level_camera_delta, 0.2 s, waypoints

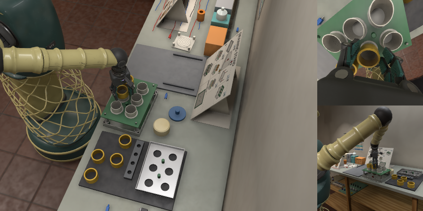R -177 1209 937, 0 100 0, -91 0 -42, 65. Camera 1354, -1 82 58, 100 1 0

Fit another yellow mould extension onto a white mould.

R499481498
